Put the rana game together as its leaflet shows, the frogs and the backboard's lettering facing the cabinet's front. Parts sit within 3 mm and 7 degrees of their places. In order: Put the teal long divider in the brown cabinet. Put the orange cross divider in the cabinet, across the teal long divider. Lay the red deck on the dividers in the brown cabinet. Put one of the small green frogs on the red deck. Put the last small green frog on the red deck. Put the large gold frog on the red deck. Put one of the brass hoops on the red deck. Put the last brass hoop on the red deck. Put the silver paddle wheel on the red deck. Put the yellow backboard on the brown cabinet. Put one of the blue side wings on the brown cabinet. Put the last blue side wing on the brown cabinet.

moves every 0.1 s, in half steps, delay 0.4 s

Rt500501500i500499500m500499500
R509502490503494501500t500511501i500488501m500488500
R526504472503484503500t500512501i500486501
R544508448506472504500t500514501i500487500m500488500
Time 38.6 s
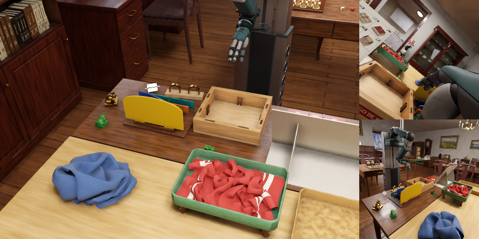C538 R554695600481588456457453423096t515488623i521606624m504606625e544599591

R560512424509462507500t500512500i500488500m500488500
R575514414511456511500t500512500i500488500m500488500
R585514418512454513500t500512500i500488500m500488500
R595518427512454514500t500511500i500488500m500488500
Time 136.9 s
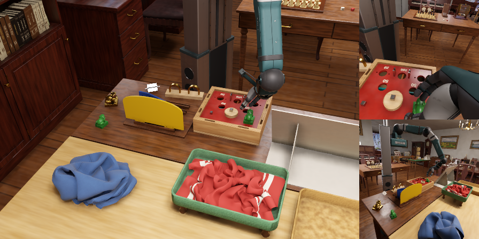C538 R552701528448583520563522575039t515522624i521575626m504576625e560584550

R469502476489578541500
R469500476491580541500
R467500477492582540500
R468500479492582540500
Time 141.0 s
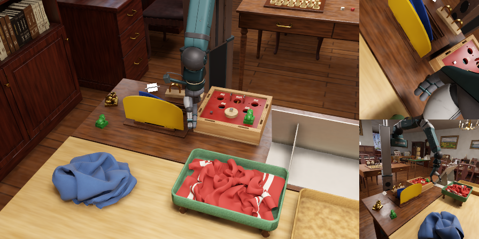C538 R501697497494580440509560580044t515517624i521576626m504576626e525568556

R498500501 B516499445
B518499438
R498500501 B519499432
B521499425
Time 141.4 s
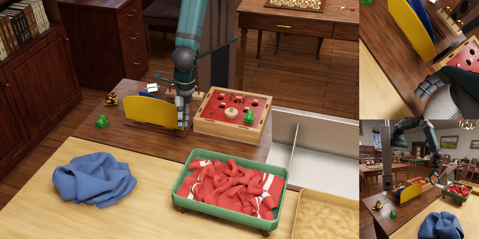C538 R492697499489580441515560579044t515517624i521576626m504576626e521568555

R498500501 B523498420
B524498417
B524498416
B523498417
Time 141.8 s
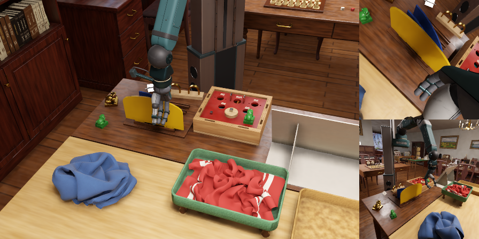C538 R470697505479580444529560575044t515517624i521576626m504576626e510568555

B523498418
B522498420
B522498424
B520498429
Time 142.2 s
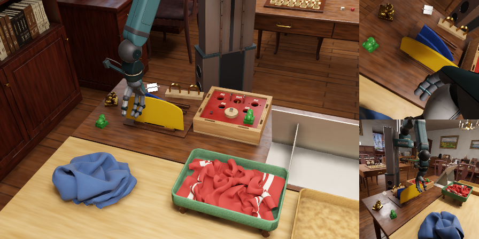C538 R445697519466580451546560566044t515517624i521576626m504576626e496568558

B518499436
B516499444
B514499452
R502500499 B511499460
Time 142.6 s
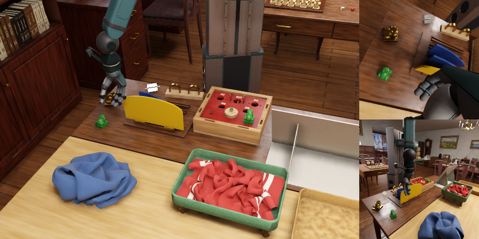C538 R425697538456580460560560554044t515517624i521576626m504576626e482568564

R501500497 B508499471
B505499482
B502500492
R502500499
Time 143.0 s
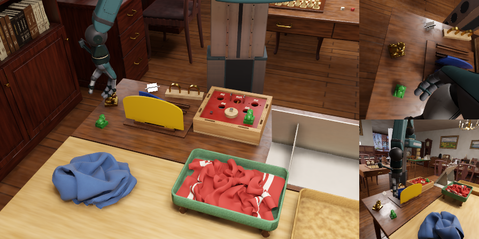C538 R413697553450580467567560544044t515517624i521576626m504576626e474568570

hold
hold
hold
R501522497
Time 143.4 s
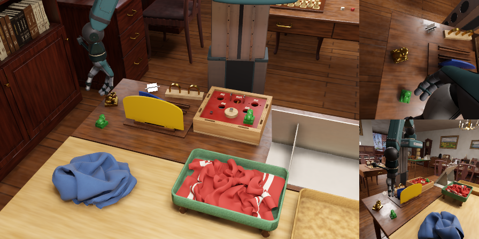C538 R411697557449580470569560541044t515517624i521576626m504576626e472568573

R502548495500498500500
R504574490500496500500
R503582486
R506576487501498502500
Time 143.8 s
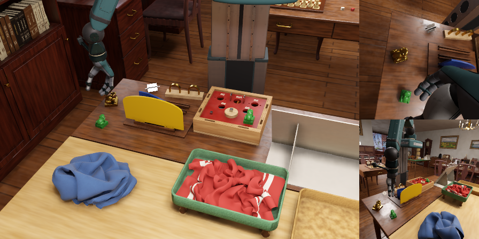C538 R411697557448580470569560541044t515517624i521576626m504576626e472568573

R505558491499498503500
R503532497
R502512499
hold
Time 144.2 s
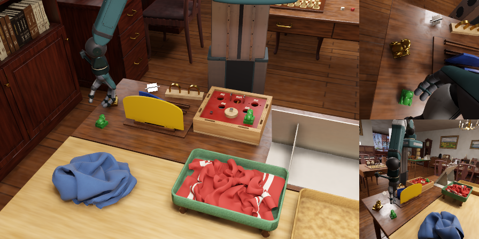C538 R411712555449580469569560542044t515517624i521576626m504576626e471580571

hold
R509478505500490500500
R520452511500478500500
R530420516500466500500
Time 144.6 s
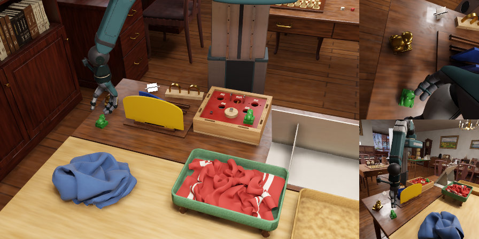C538 R412718554449580468567560542044t515517624i521576626m504576626e472588571

R542402519500458500500
R552394522502448499500
R558400526501440497500
R564438526501434497500
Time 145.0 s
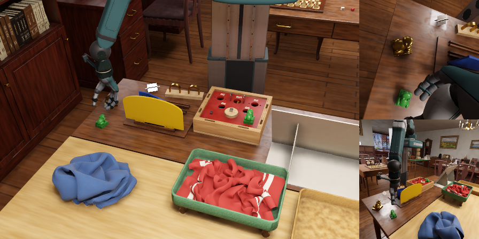C538 R415712555452580463563561549044t515517624i521576626m504576626e471582571

R569480526502428499500
R569512526500424500500
R565522528500424500500
R566530525501424497500
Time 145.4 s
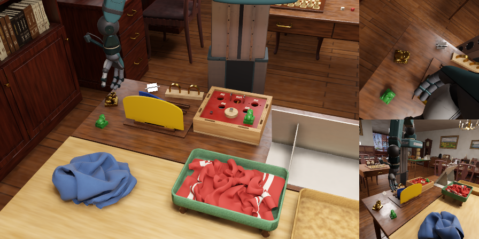C538 R426691559469580448540561569044t515517624i521576626m504576626e473557575

R567530521501424497500
R559524517500424500500
R545514514500422500500
R517500506500420500500
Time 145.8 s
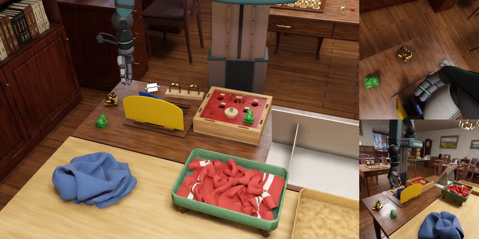C538 R441694564500580440499560580044t515517624i521576626m504576626e474551579

R493488494500418500500
R475480486500418500500
R467478483500416500500
R463476483500416500500
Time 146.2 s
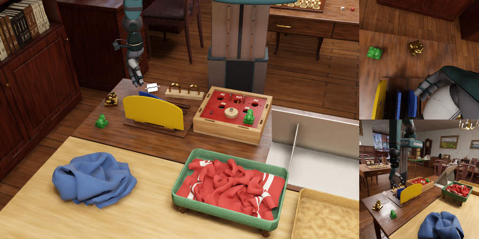C538 R453698568532580449458560568044t515517624i521576626m504576626e473553581

R465476482500414500500
R466476481500414500500
R468476480500414500500
R470484480500414500500
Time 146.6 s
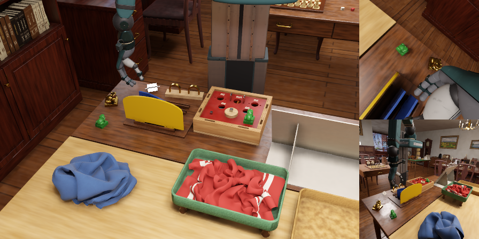C538 R449694566555580476427560532044t515517624i521576626m504576626e474552580

R471492482500412500500
R472496483500412500500
R472496485500414500500
R474498485500414500500
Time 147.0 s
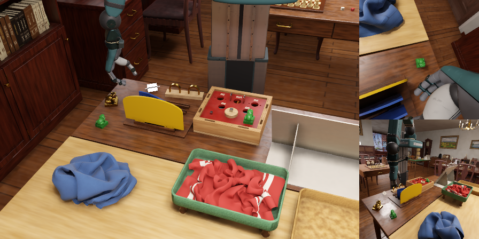C538 R442689564559580512422560484044t515517624i521576626m504576626e474552577

R477502486500414500500
R478508487500414500500
R478510489500414500500
R477514490500414500500
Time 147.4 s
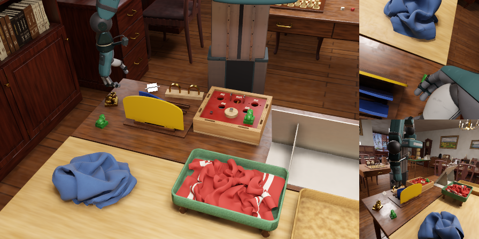C538 R436688561541580544446560441044t515517624i521576626m504576626e474555573

R477520490500416500500
R475524491500416500500
R474528493500416500500
R470528495500418500500
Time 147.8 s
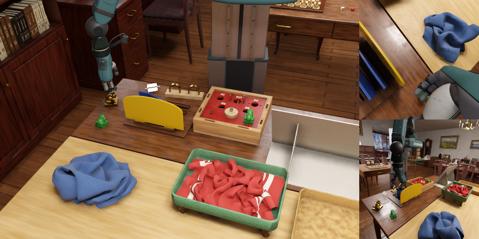C538 R430690559508580560490560421044t515517624i521576626m504576626e474559569

R471532497500420500500
R471540497500420500500
R473550498498420501500
R475568497499426503500
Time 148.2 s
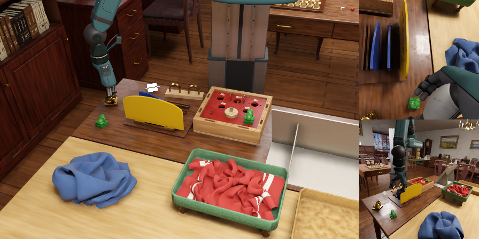C538 R423695558473580554537560429044t515517624i521576626m504576626e474565567

R477582496498436501500
R483576496500452500500
R488556498500468500500
R496530500
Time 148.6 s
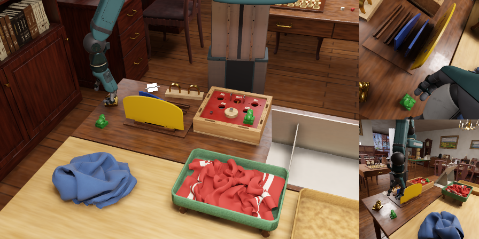C538 R416704556448580531569560460044t515517624i521576626m504576626e473574567

R500510500499496503500
hold
hold
R499516503
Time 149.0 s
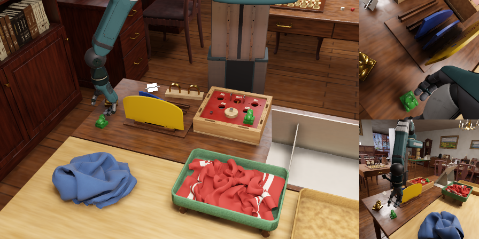C538 R412718555442580513578560483044t515517624i521576626m504576626e473590568

R499532503
R499542503
R501542502
R501540502500498500500
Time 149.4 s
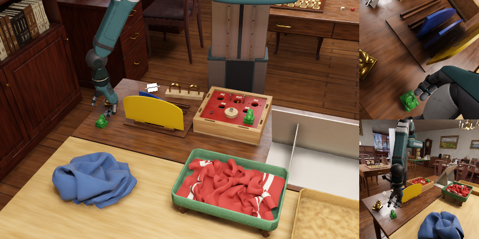C538 R412718555441580513578561483044t515517624i521576626m504576626e473591568

R501534502
R501520502
Ri500504500
Ri500506501m500503501
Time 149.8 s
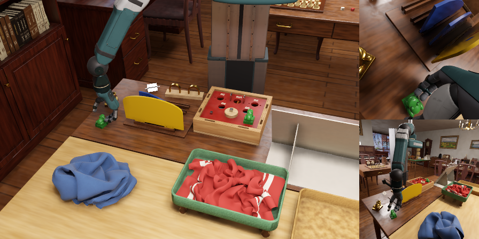C538 R412727556441580513578560483044t515517624i521576626m504576626e474600569

Ri500508501m500505501
Rt500505500i500499501m500498501
Ri500498501m500497501
Rt500505500i500497501m500497501
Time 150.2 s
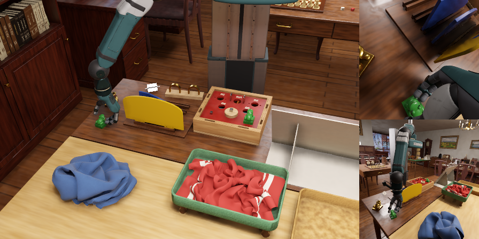C538 R413730555441580513578560483039t515517624i521571624m504573624e476605569

Rt500505500i500497501m500497501
Rt500504500i501497500m500497501
Rt500504500i501496500m500497501
Rt500504500i500495500m500496500
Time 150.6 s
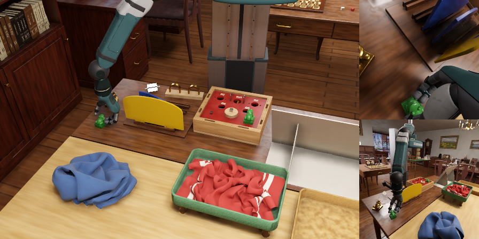C538 R412730556441580513578560483031t515521624i521567625m504569624e476605569

Rt500499500m500496500
Rt500499500i500495500m500501500
Rt500504499i500499499m500501500
Rt501510498i500498498m500499499
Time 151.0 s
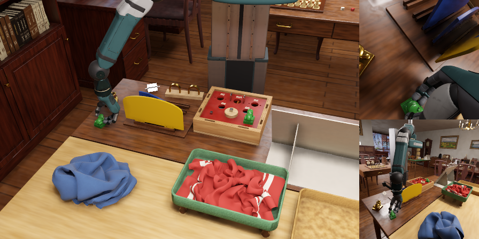C538 R412730556441580512578560483023t515525624i521562625m504564625e476605570

Rt501514497i499496498m500497499
Ri499494498
Rt501510498m500497499
Ri500493498
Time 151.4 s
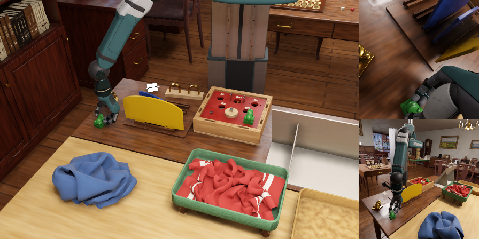C538 R412730556441580512578560483022t515525624i521560625m504564625e476605570

R502502499
hold
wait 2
R498502496500516500500
R500504494500532500500
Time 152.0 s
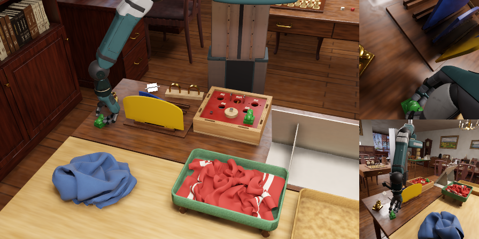C538 R412730556441580512578560483019t515527624i521560625m504563625e476605570

R501504491500548500500
R501504491500560500500
R498504490500566500500
R498504490500564500500
R500504494500552500500
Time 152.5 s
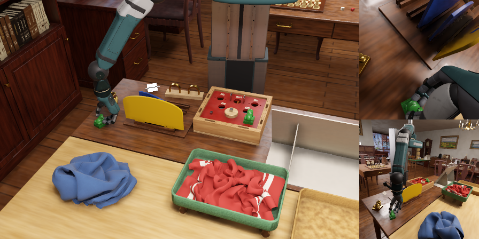C538 R412731555442580519576560475019t515527624i521559625m504562625e476607569

R501504497500540500500
R502504499500522500500i500496499
hold
hold
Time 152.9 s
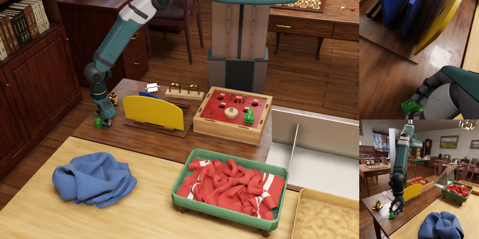C538 R412731554456580541558560446019t514527624i521559625m504562624e479614569

R500500500
hold
hold
hold
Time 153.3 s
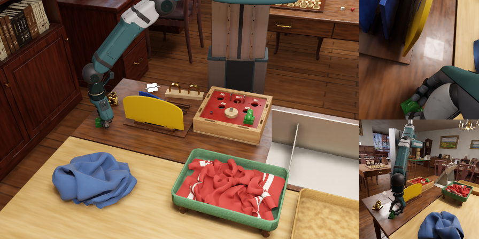C538 R413731554464580548548560436019t514526624i521559625m504562624e481618570

R500500500
hold
hold
hold
Rt503510497
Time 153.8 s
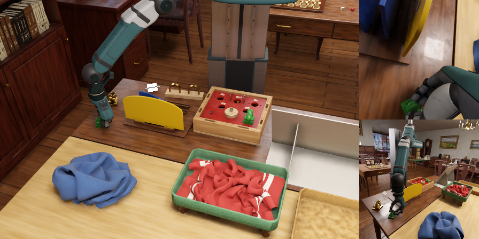C538 R413731554464580548548560436019t514527624i521559625m504562625e481618569

Rt501505499i500498499m500499500
R500502500t500499500i500500499m500501500
R502504499t499497500i500502500m500503500
Rt499495500i500504500m500505500
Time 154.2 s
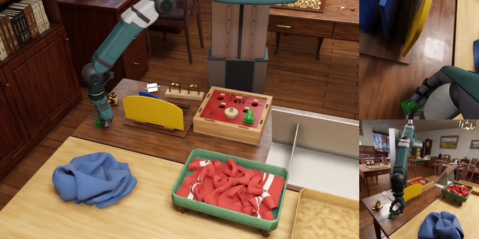C538 R413730554464580548548560436019t515527624i521559625m504562625e481618569

Rt500489500i500515501m500512501
Ri500516500m500516501
Rt501496500i500517500m500516501
Ri500516501m500514501
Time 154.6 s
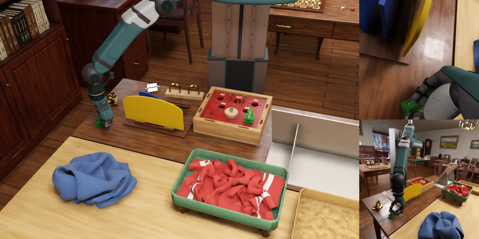C538 R413731554464580548548560436023t515524624i522561625m504563624e481618570

Ri500517502m500502501
Rt500501500i500518502m500496500
Ri500520502m500495500
R500504500i500521502m500497500
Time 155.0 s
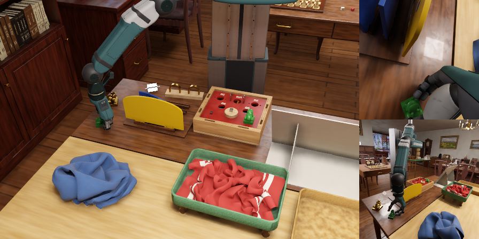C538 R413730554464580548548560436042t515516624i521568623m504579625e481618569

R500500500i501522502
R503498501i501523502
R503492501i501522501
R504482500i501520500
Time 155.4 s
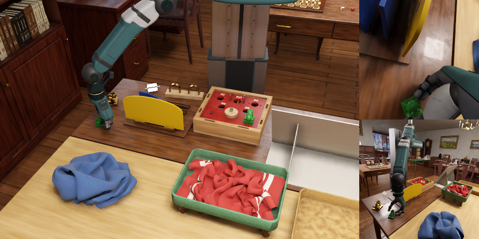C538 R413730554464580548548560436041t515517624i520569623m504577625e481618569

R504470500i501513500
R499454498i500490500
R498456501i500485500
R498466501i500487500
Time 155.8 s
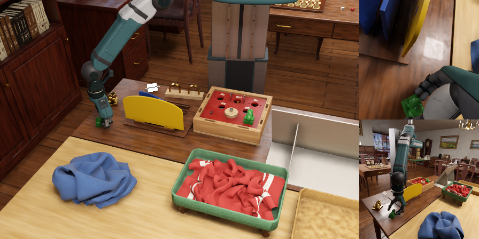C538 R413728554464580548548560436049t515517624i521587626m504576625e479613569

R500482500
R500492500
hold
hold
